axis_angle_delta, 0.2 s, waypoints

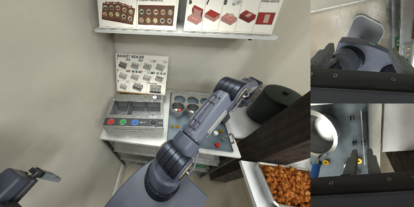R -28 -778 151, 2 1 -100, -81 -58 -3, 17. L 250 156 381, 0 0 -100, 34 -94 0, 110. Base. Head -47 48. Camera 24 -60 764, 46 -49 -74, -73 -68 0

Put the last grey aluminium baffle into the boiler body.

right position: -0.1 -0.1 -4.2; rotation: 0.06 0.01 -1.00 1.0
left position: 0.1 0.1 0.0; rotation: -0.95 0.30 0.05 0.1
base: 0.0 0.0 0.1
